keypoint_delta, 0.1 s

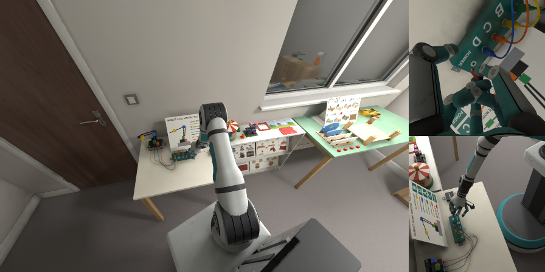R -96 890 716, -36 85 39, 5 -40 92, 47, tips 0 -61 146, 10 -6 147, -12 -18 91, -9 7 147, 14 5 119. Base. Camera 966, 0 71 71, 100 0 0

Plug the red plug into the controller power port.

R496505500502492522496498493t500500500i487508491m500501502r512490491l502501497 B500500500
